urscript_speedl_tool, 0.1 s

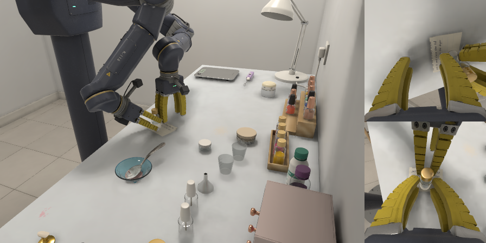R -114 448 849, 58 64 50, 65 0 -76, 25. L -53 453 901, 0 100 0, -76 0 -65, 67. Camera 481, -1 47 88, 100 3 0

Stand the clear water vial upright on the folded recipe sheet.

speedl(in_tool([0.000, 0.000, 0.000, 0.00, 0.00, 0.00]), a=5) # right
rq_move(144) # right
speedl(in_tool([-0.007, -0.101, -0.049, 0.00, 0.00, 0.00]), a=5) # left
rq_move(103) # left
